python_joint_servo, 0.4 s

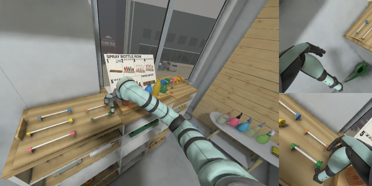R joints 67 46 -26 109 85 -110 88, 592 -133 57, -2 20 -98, 100 9 0, 35, tips 13 6 98, 13 70 94, 6 37 62. L joints 34 112 34 103 150 -123 74, 411 373 335, 0 0 -100, -100 0 0, 81, tips 13 10 103, 18 -89 104, 3 -90 105. Torso joints 131. Base. Head -31 19. Camera 226 -48 414, 68 -49 -55, -50 -85 15
right.servo_j([1.165, 0.811, -0.452, 1.908, 1.490, -1.922, 1.531])
right.gripper.move(0.035)
right.move_thumb(0.013, 0.006, 0.098)
right.move_index(0.013, 0.070, 0.094)
right.move_middle(0.006, 0.037, 0.062)
left.servo_j([0.597, 1.955, 0.593, 1.804, 2.613, -2.138, 1.296])
left.gripper.move(0.081)
left.move_thumb(0.013, 0.010, 0.103)
left.move_index(0.018, -0.089, 0.104)
left.move_middle(0.003, -0.090, 0.105)
torso.move(0.131)
base.move(0.000, 0.000, 0.000)
head.move(-0.548, 0.337)

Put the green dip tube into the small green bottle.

right.servo_j([1.149, 0.809, -0.453, 1.913, 1.473, -1.909, 1.524])
right.gripper.move(0.018)
right.move_thumb(0.014, 0.018, 0.090)
right.move_index(0.013, 0.059, 0.092)
